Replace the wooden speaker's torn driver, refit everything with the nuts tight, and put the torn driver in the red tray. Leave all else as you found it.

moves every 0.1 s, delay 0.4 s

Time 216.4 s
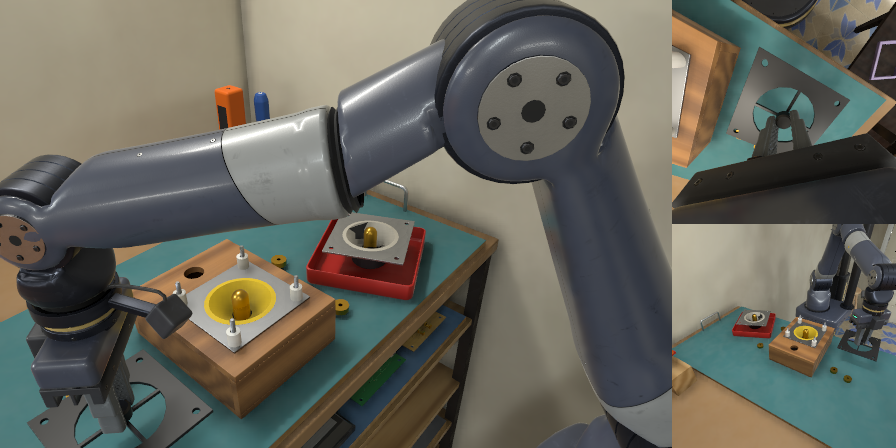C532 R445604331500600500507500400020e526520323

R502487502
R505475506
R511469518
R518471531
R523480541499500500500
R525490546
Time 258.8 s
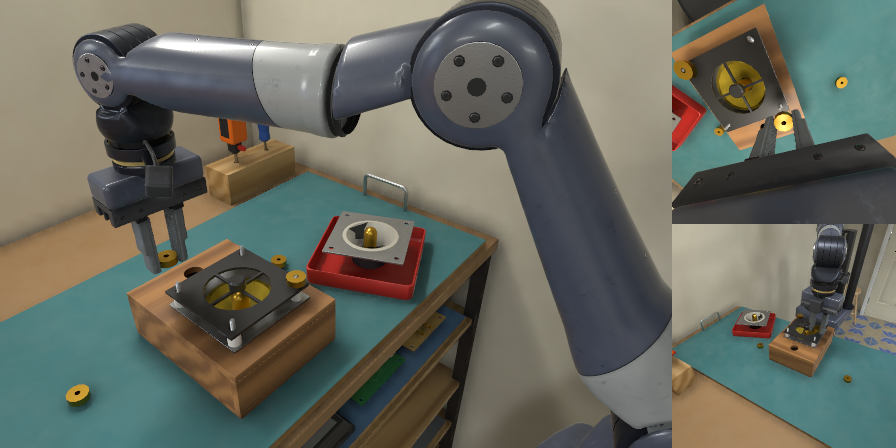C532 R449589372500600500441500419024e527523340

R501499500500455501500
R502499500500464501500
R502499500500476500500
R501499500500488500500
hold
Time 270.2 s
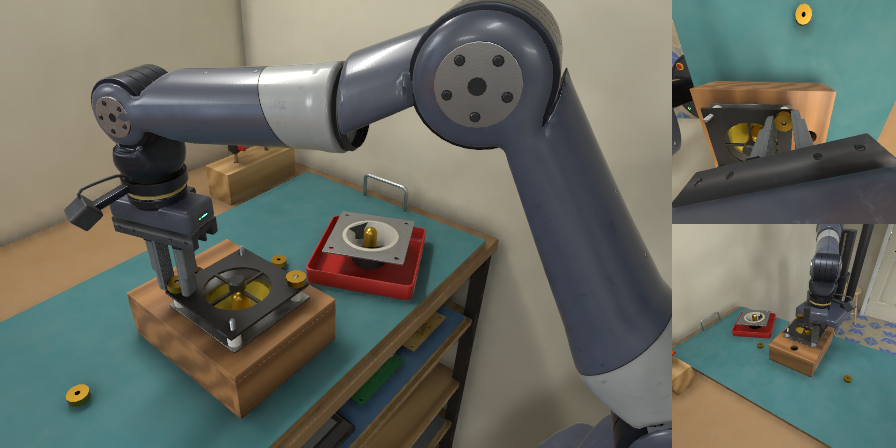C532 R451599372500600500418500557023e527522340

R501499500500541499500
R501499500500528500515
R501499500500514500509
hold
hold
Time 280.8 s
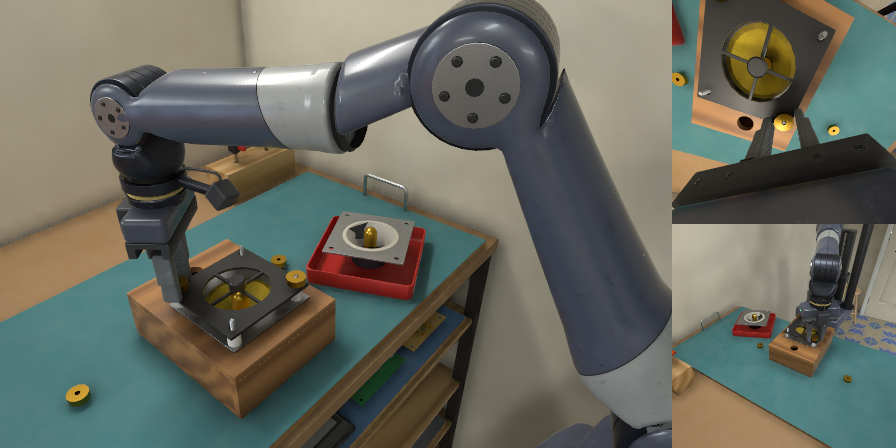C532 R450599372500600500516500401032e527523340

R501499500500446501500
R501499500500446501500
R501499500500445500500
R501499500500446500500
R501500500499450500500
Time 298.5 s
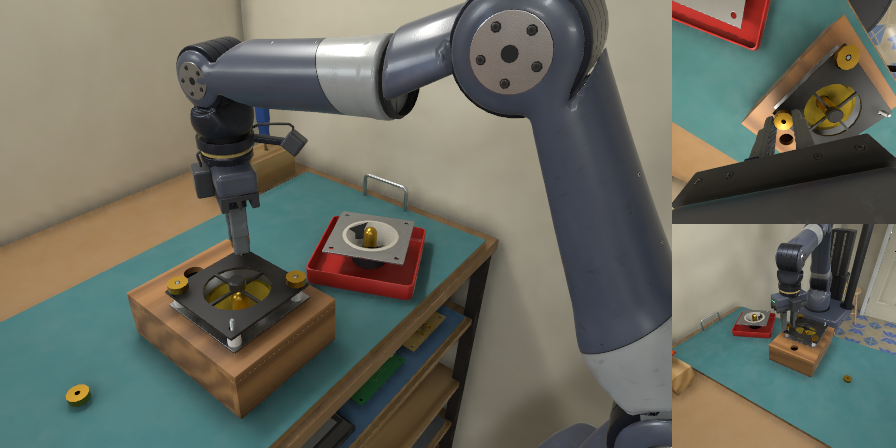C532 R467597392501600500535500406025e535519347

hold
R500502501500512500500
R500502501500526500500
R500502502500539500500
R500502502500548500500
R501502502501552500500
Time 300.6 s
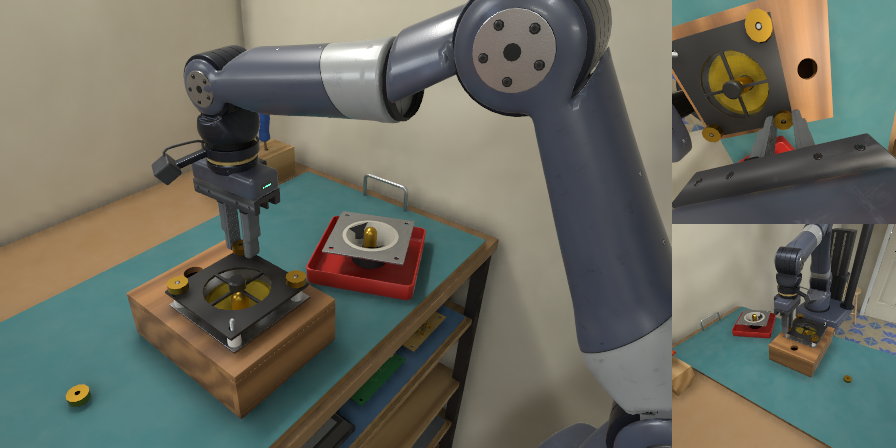C532 R468598392500600500433499574025e536519347

R500502498500540500500
R500502498500528499515
R500502498499515499507
R501501499
hold
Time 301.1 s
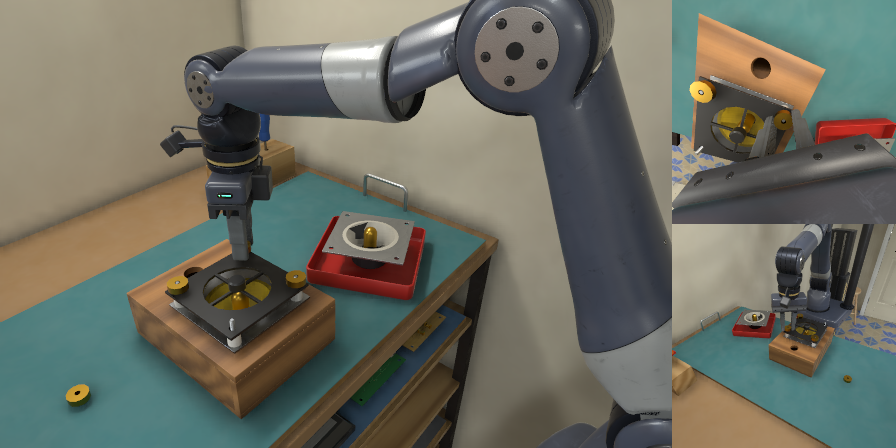C532 R468598392499600501520500598025e536519346

R501499500500497501500
R501499500500485501500
R501499500500470500500
R501499501500457500500
R500499501500449501500
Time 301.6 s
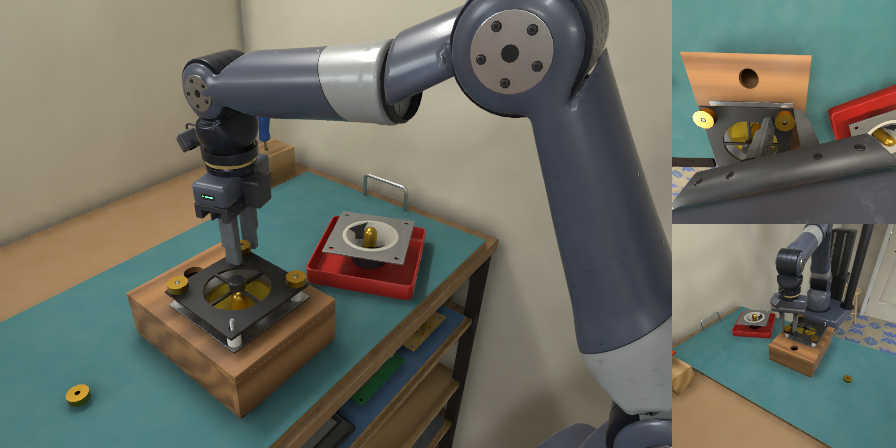C532 R468599392500600500537500593032e536519347

R501499500500445501500
R501498500500445500500
R501498500500444500500
R500499500500443501500
R501499500500445501500
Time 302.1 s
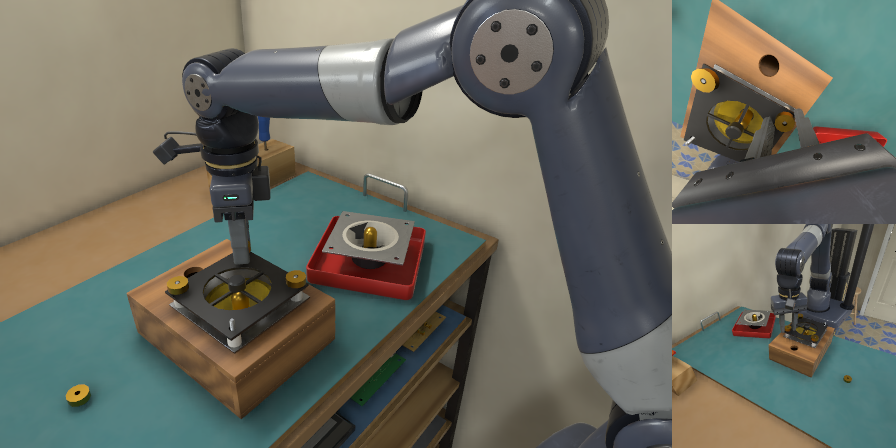C532 R468599392500600500468500595032e536519347

R501499501500444500500
R501499501500444500500
R501500500500445500500
R501500499500445500500
R501499499500445500500
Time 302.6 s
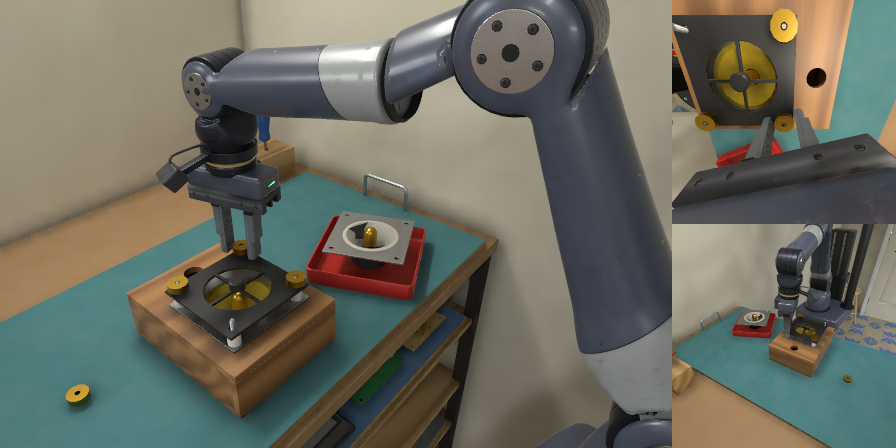C532 R467599392500600500402500520032e536519347

R501499500499444500500
R501499500499445500500
R501500500500444501500
R501499500500444501500
R502499500500445500500
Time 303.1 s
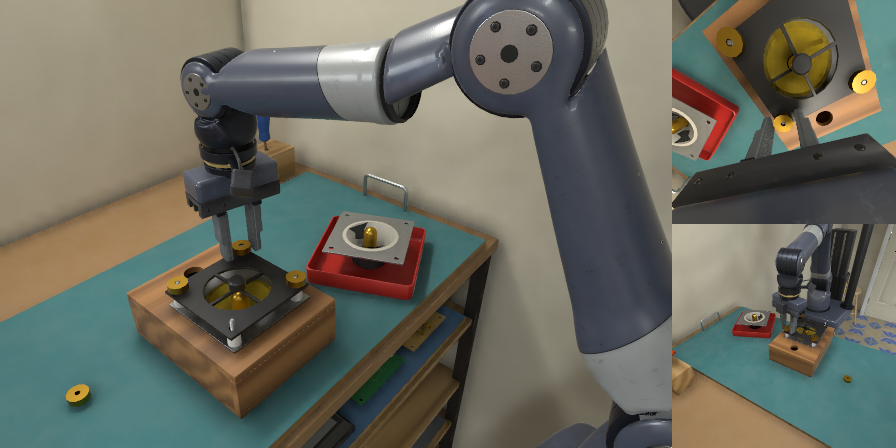C532 R467599392500600500433500426032e536519347

R501499500500444500500
R501499500500445500500
R501500500500444501500
R501500500500445501500
R501499500500445500500
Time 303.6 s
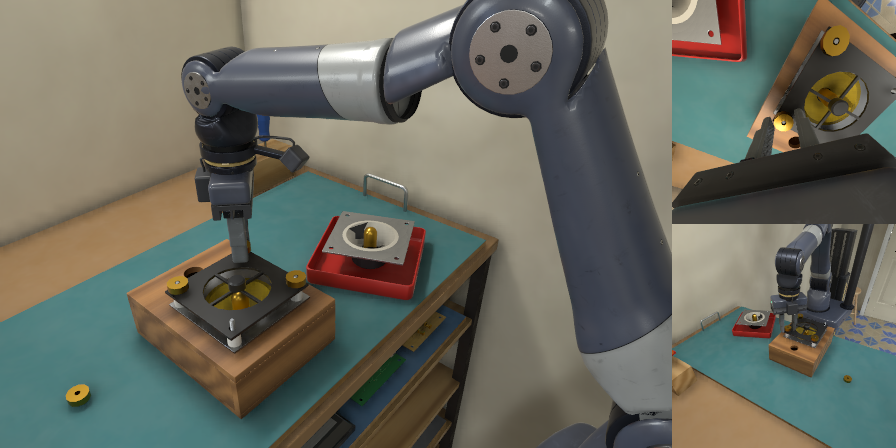C532 R467599392500600500530500405032e536519347

R501499499500444500500
R501499499500444500500
R501499500500444501500
R501499500500446501500
R502499500500457500500
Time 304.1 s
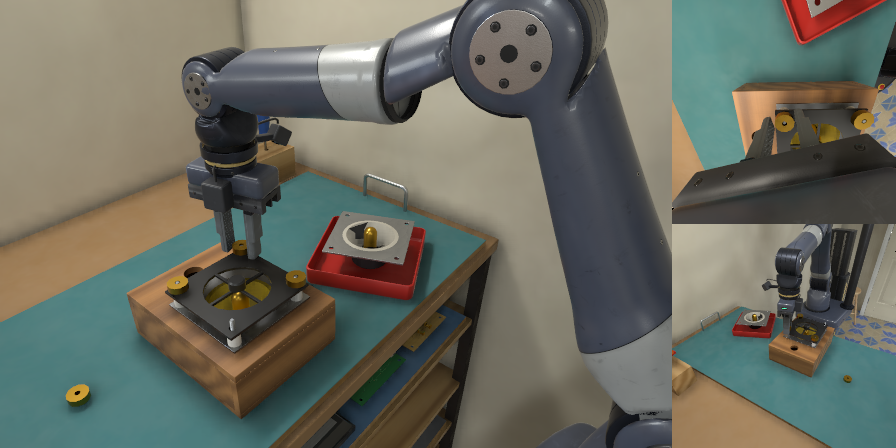C532 R467599392500600500599500488032e536519347

R501499500500469500500
R501500500500484500500
hold
hold
R501499500500500500468
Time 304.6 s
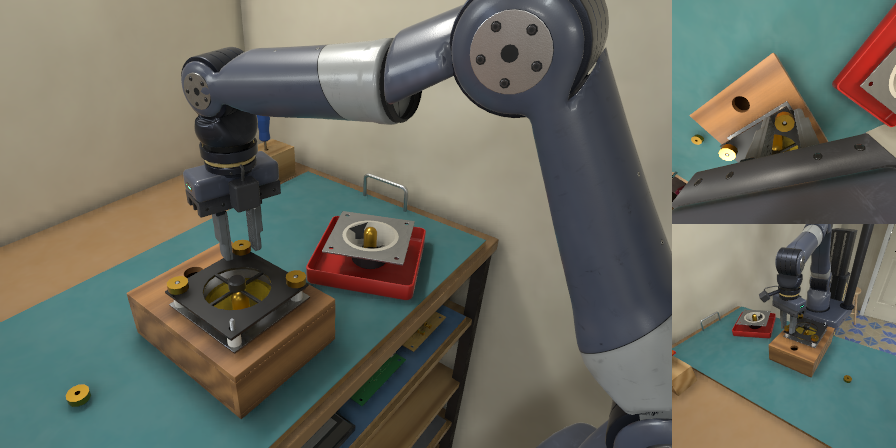C532 R467599392500600500577500564032e536519347

hold
hold
hold
hold
hold
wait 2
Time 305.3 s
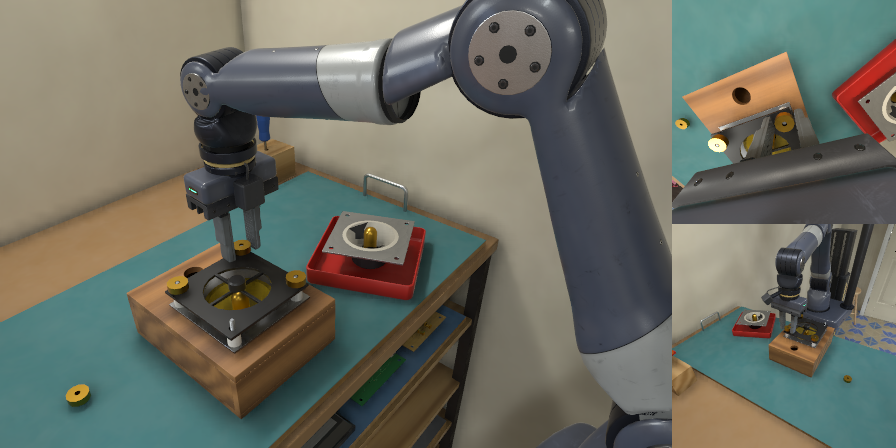C532 R467599392501600500571499571024e536519347

R501499500500515500500
R501499500500532500500
R501499500500544500500
R501499500500551500500
R501499500500555500500
R501499500500556500500
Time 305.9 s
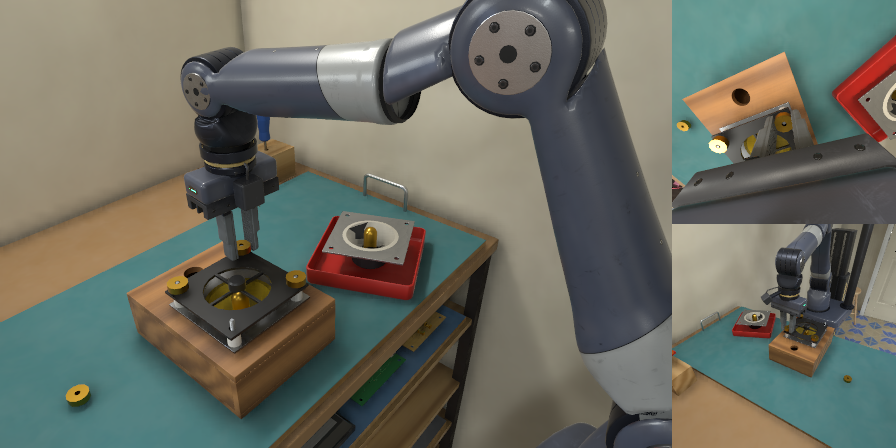C532 R467599392500600500581500559023e536519347

R501499500500555500500
R501499500500556500500
R501499500500556499500
R501499500500556499500
R501499500500556499500
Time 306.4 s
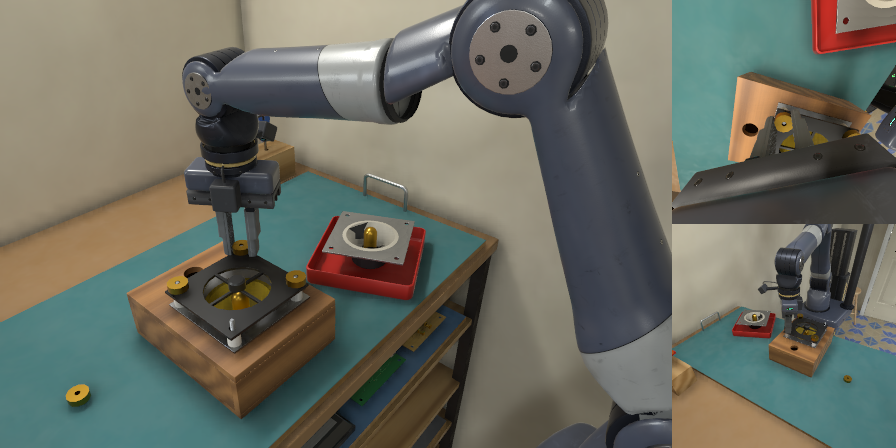C532 R468599392500600500594500467023e536519347

R501499500500556499500
R501499500500555499500
R501499500500555499500
R501499500500555499500
R501499500500555500500
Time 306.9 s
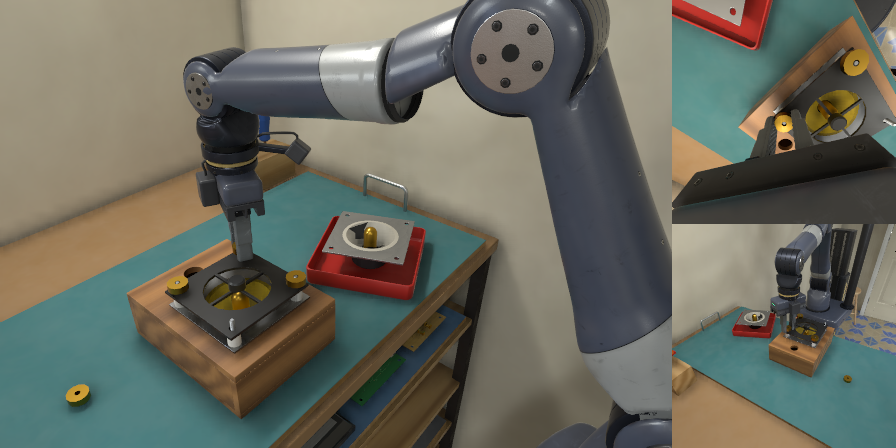C532 R468599392500600500518500402023e536519347

R501499500500555500500
R501499500500557500500
R501499500500556499500
R501499501500555499500
R501499501501556499500
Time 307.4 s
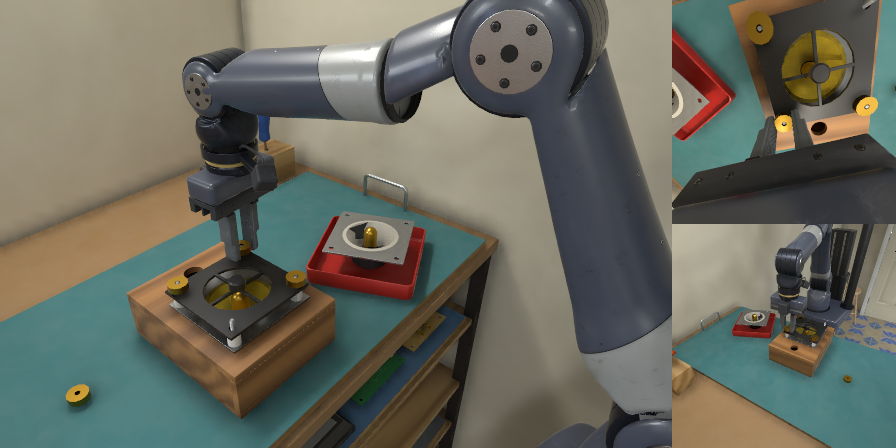C532 R468599392500600500425500434023e536519347

R501499501501555499500
R501499501500556499500
R501499500500556499500
R501499500500557499500
R501499500500556499500
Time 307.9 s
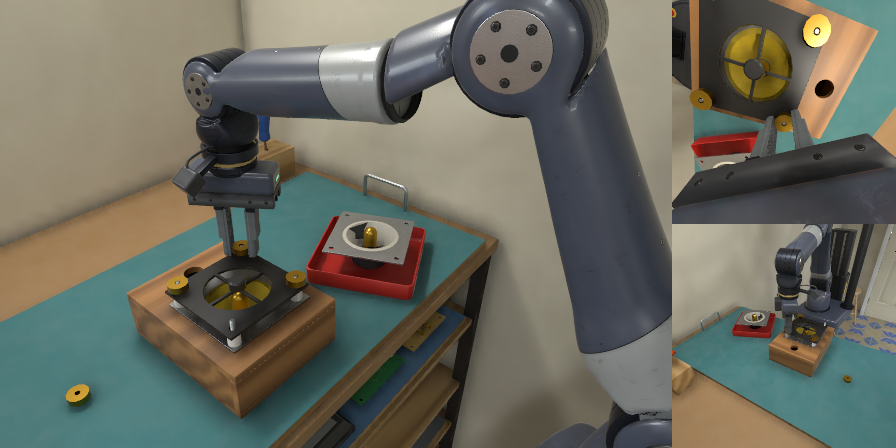C532 R467599392500600500405500532023e536519347

R501499500500555499500
R501499500500554499500
R501499500500543499500
R501499500500531500514
R501499500500516500509
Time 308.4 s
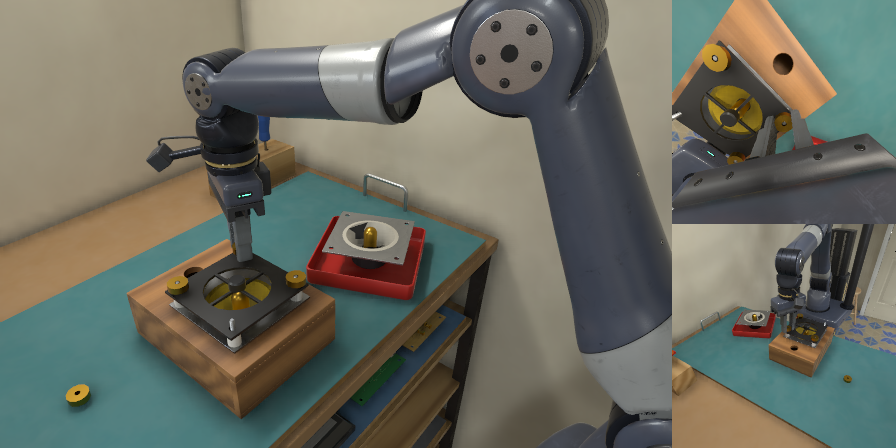C532 R467599392500600500491500600023e536519347

hold
hold
R502499500500498500500
R502499500500487500500
R501500500500474500500
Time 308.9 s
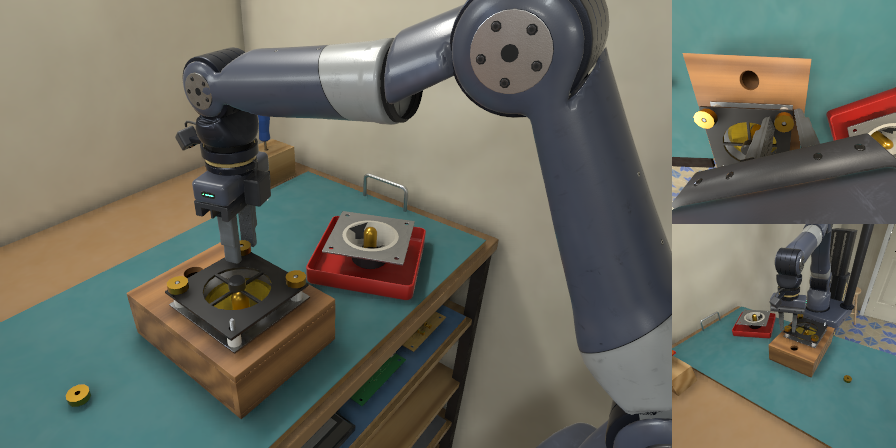C532 R467599392500600500538500592032e536519347

R501500500500461500500
R501499499500452500500
R501499499500449501500
R501499500500448501500
R501499500500448500500
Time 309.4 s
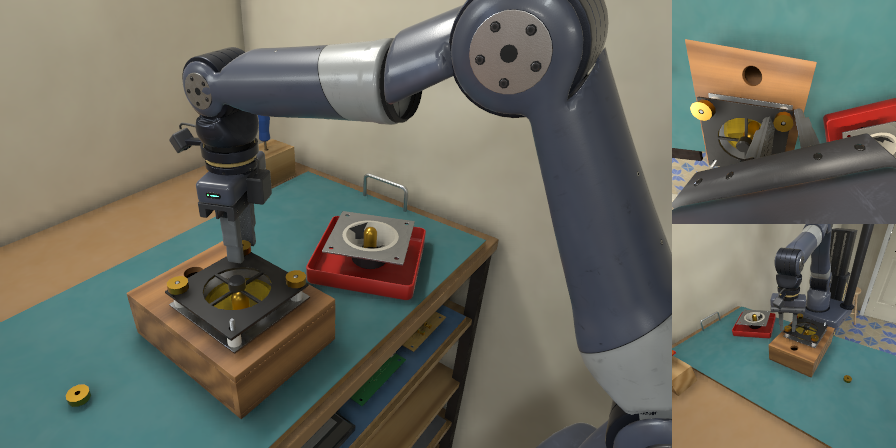C532 R467599392500600500512500599032e536519347

R501499500500448500500
R501500500500448500500
R501499500499448500500
R501499500499447500500
R501499500500448501500
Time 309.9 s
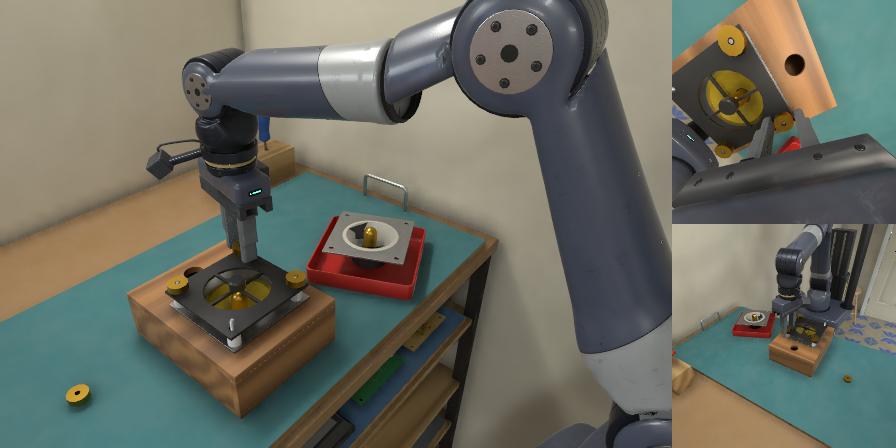C532 R467599392500600500426500567032e536519347

R501499500500447501500
R502499500500447500500
R501500500500448500500
R501500499500448500500
R501499499500448500500
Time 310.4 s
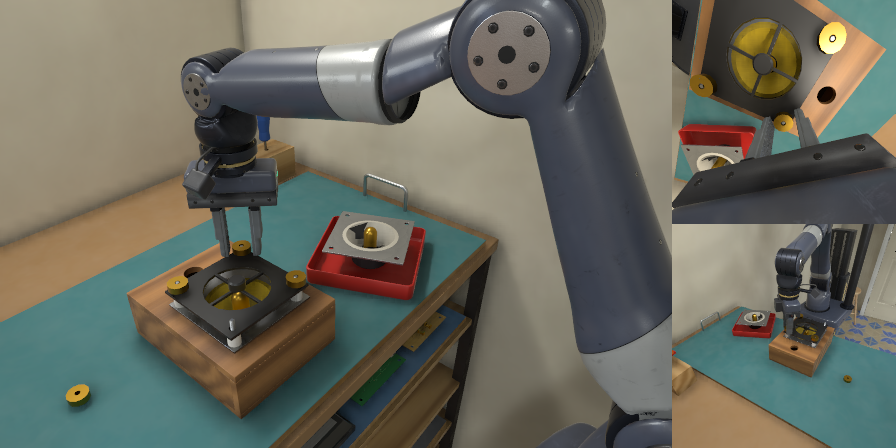C532 R467599392500600500403500475032e536519347

R501499500500447500500
R501499500499447500500
R501499500499447500500
R501499500500448501500
R501499500500448501500
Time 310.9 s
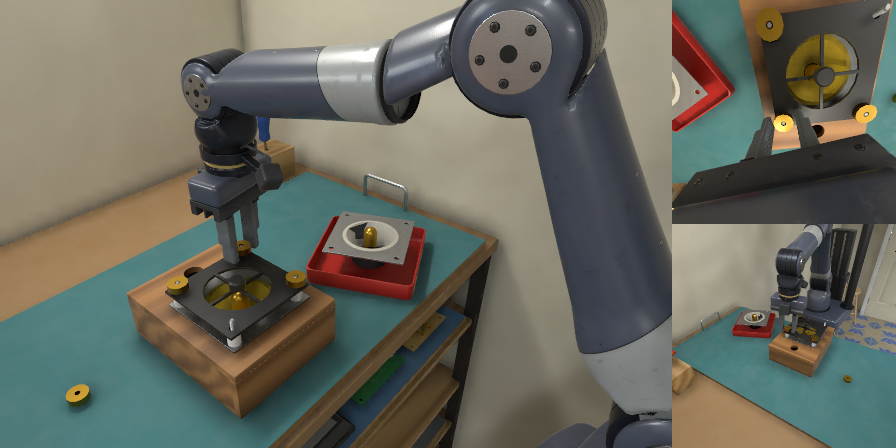C532 R467599392500600500476500403032e536519347

R502499500500447500500
R502500500500447500500
R501500500500449501500
R501499500500447501500
R501499500500448500500
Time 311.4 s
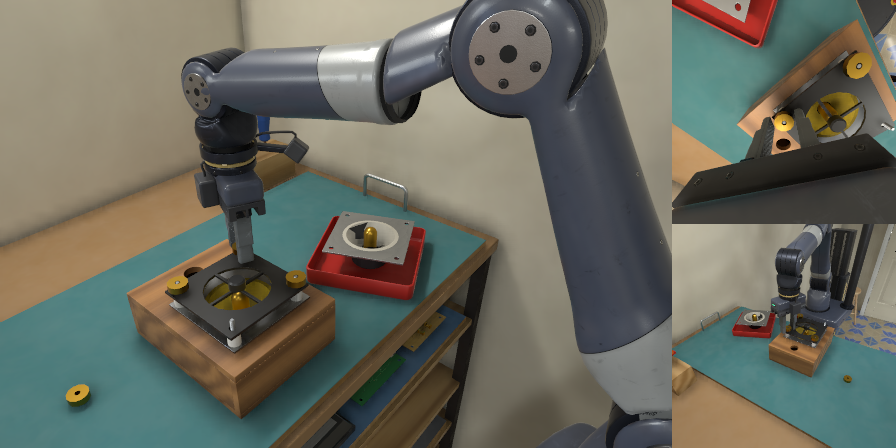C532 R467599392500600500568500427032e536519347

R501499499500451500500
R501499499500469500500
R501499500
hold
hold
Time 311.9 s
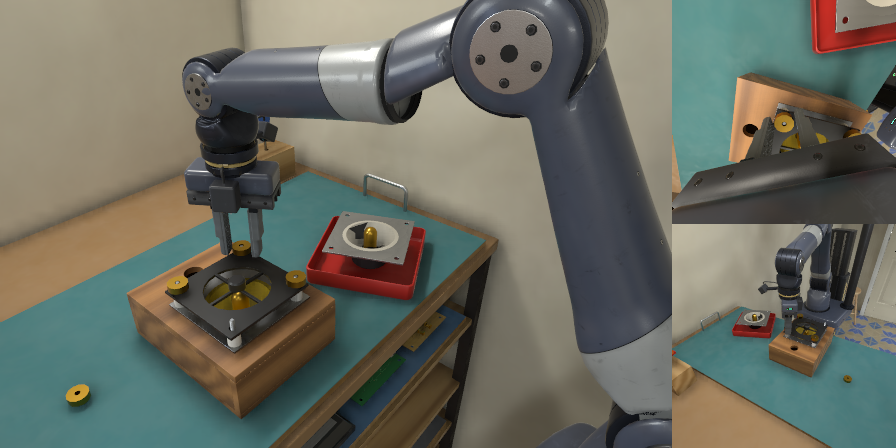C532 R467599392500600500600500505032e536519347

R501499500500491500500
R501499500500483501468
R501499500500488501500
R502499500500496500500
hold
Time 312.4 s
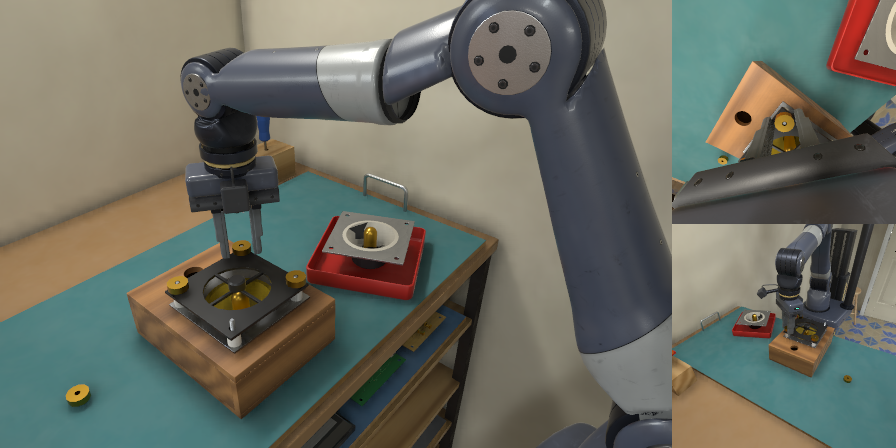C532 R467599392500600500597500524032e535519347

hold
hold
R501499499500512500500
R501499499500527500500
R501499499500539500500
R501500500500548500500
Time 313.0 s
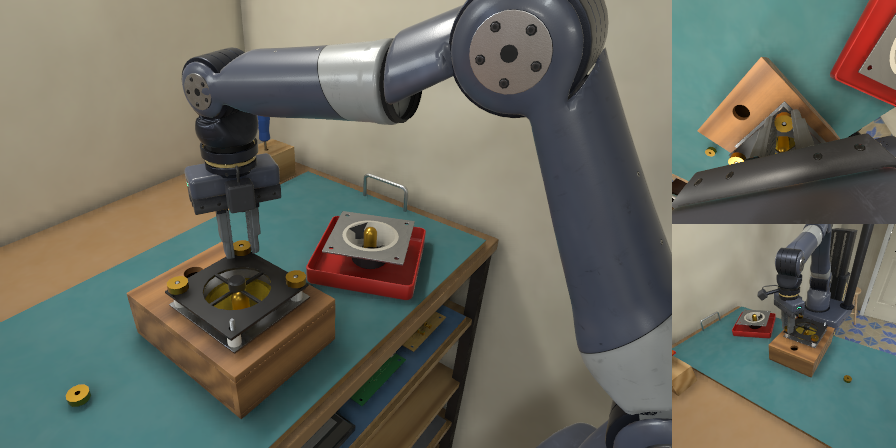C532 R467599392500600500592500538023e536519347

R501500500500551500500
R501500500500552500500
R501500500500553500500
R501500500500551500500
R501500500500552499500
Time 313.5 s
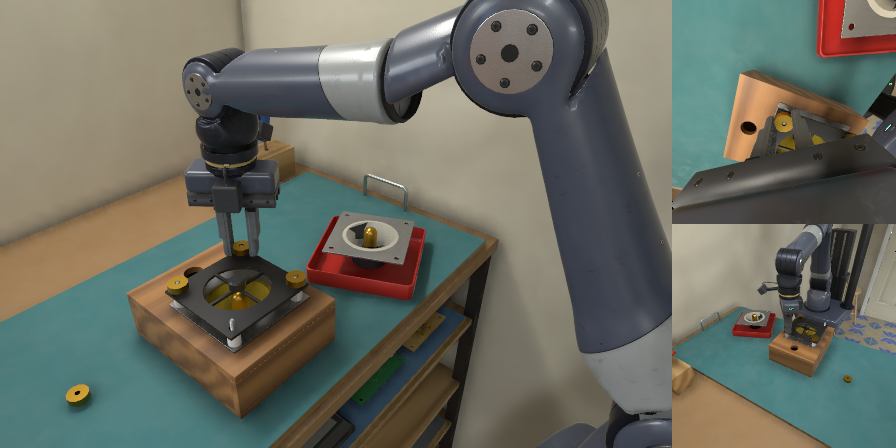C532 R468599392500600500597500476023e536519347

R501500500500553499500
R501499500500553500500
R501499500500552500500
R501499500500552500500
R501500500500553500500
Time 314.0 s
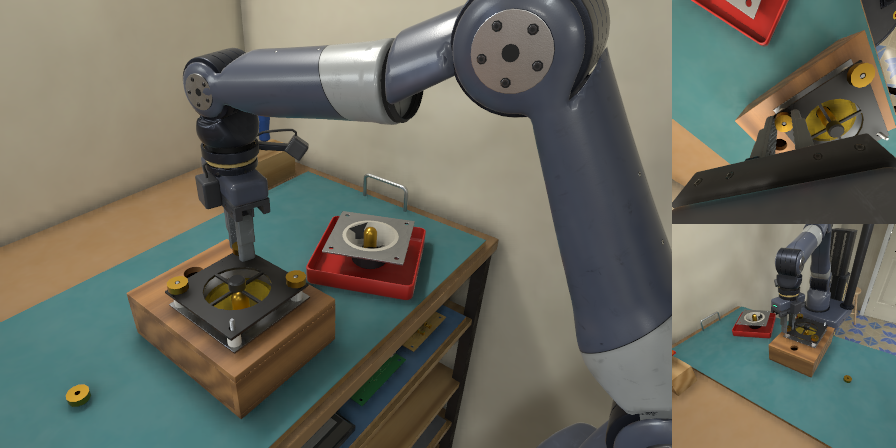C532 R468599392500600500534500406023e536519347

R501500500500553500500
R501500500500552500500
R501500500500553499500
R501499500500553499500
R501499501500553499500
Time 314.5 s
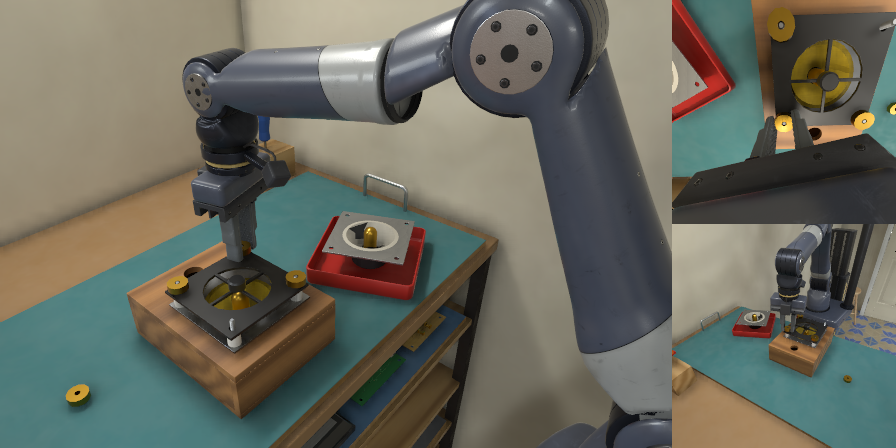C532 R468599392500600500441500420023e536519347

R501500501501552499500
R501500501501553499500
R501500501500553499500
R501500500500553500500
R501500500500553500500
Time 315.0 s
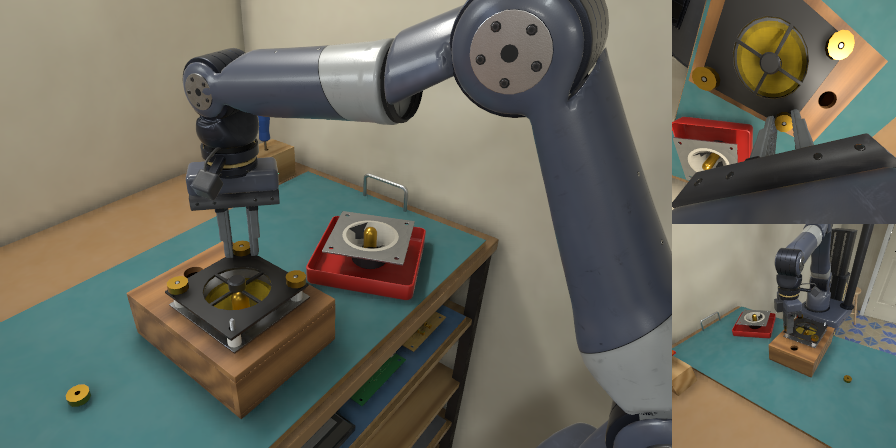C532 R467599392500600500400500504023e536519347

R501500500500553499500
R502500500500552499500
R502500500500552500500
R502499500500550500500
R502499500500540499500
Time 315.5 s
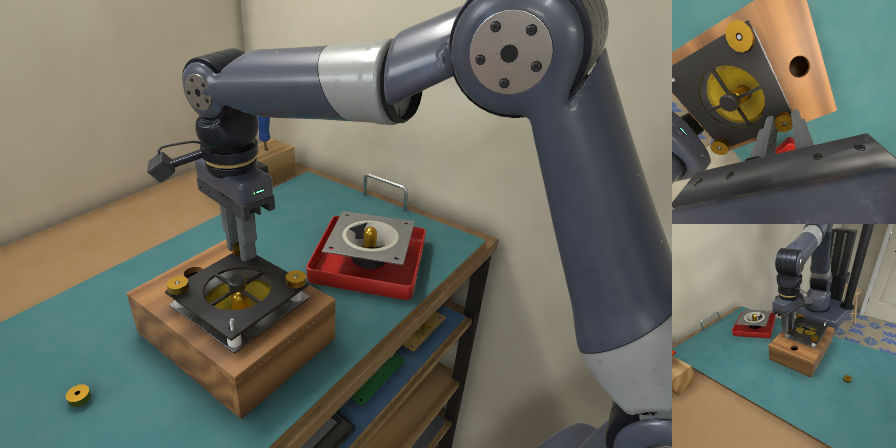C532 R467599392500600500449500586023e536519347

R502500500500527499515
R502499500500513500509
R501499500500504500500
hold
R501500500500498500500
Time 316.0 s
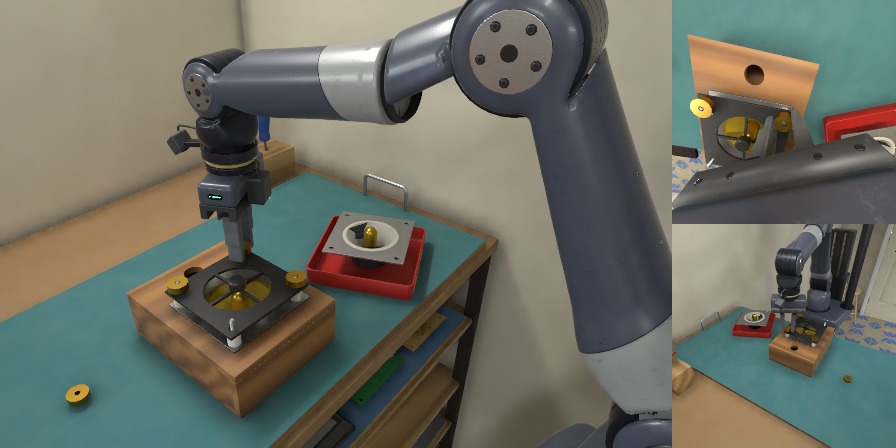C532 R467599392500600500531500595023e536519347

R501500500500487500500
R501499500500473500500
R501499499500460500500
R501499499500450501500
R501499500500447501500
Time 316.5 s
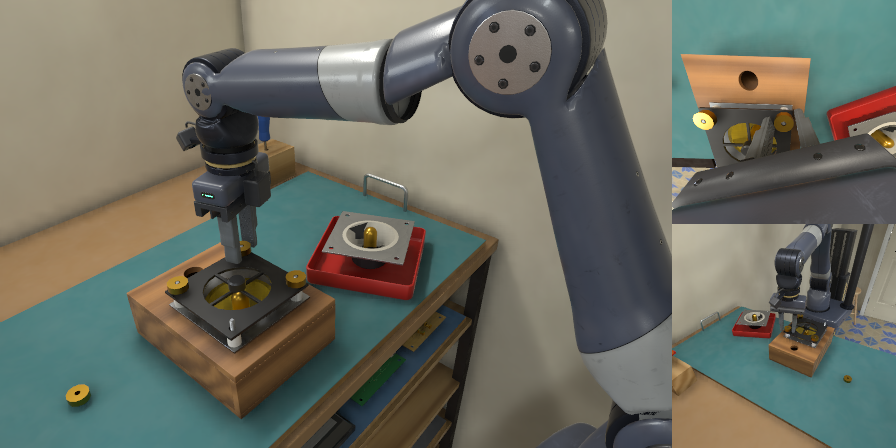C532 R468599392500600500535500594032e536519347

R501499500500446500500
R501499500500446500500
R501500500500446501500
R502499500500446501500
R502499500500446500500
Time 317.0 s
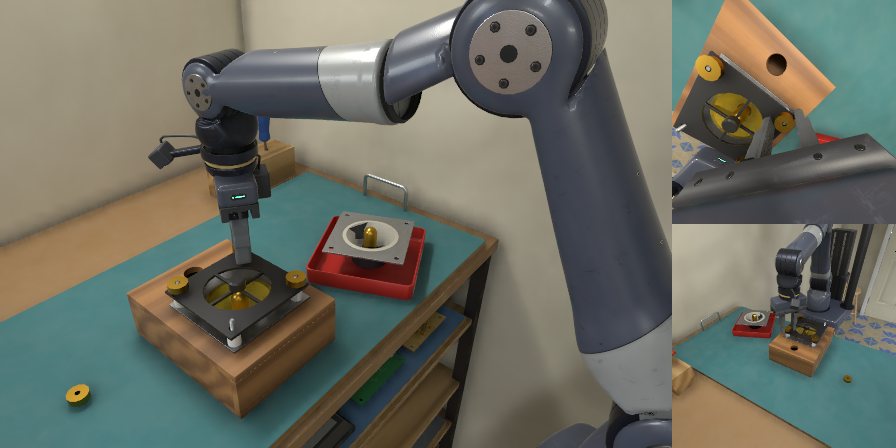C532 R467599392500600500454500589032e536519347

R501499500500445500500
R500500500500446500500
R501499500500446500500
R501499500499445500500
R501499500499446500500
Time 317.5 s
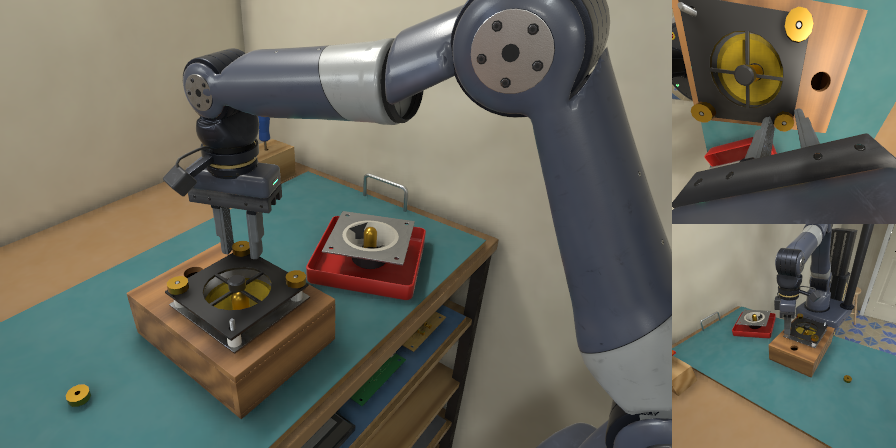C532 R468599392500600500400500508032e536519347

R501500500500445500500
R501499499500446501500
R501499499500446501500
R502499500500446500500
R502499500500445500500
